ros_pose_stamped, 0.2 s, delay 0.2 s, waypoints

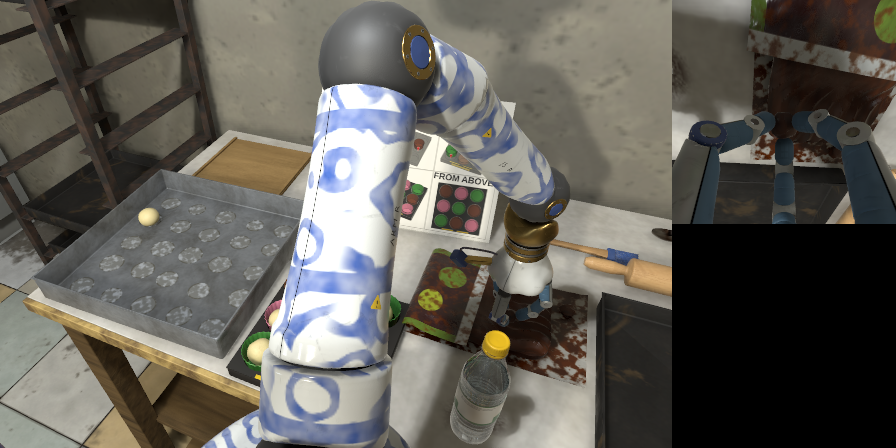R 496 -131 91, 7 -5 -100, 93 -36 9, 19, tips 0 -18 146, 15 8 147, -15 9 146. Base. Camera -69 -81 706, 70 32 -64, 40 -92 -3
pose: {position: {x: 0.4957, y: -0.1310, z: 0.0909}, orientation: {x: 0.824, y: 0.565, z: 0.014, w: 0.042}}
gripper: {position: 0.0190}
thumb: {thumb_x: 0.0000, thumb_y: -0.0180, thumb_z: 0.1463}
index: {index_x: 0.0151, index_y: 0.0084, index_z: 0.1465}
middle: {middle_x: -0.0147, middle_y: 0.0088, middle_z: 0.1460}
base: {forward: 0.0000, left: 0.0000, turn_left: 0.000}

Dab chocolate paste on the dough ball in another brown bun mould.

pose: {position: {x: 0.4402, y: -0.0454, z: 0.0908}, orientation: {x: 0.803, y: 0.595, z: 0.012, w: 0.026}}
gripper: {position: 0.0157}
thumb: {thumb_x: 0.0000, thumb_y: -0.0169, thumb_z: 0.1462}
index: {index_x: 0.0132, index_y: 0.0073, index_z: 0.1458}
middle: {middle_x: -0.0133, middle_y: 0.0082, middle_z: 0.1458}
base: {forward: -0.0003, left: -0.0001, turn_left: 0.000}
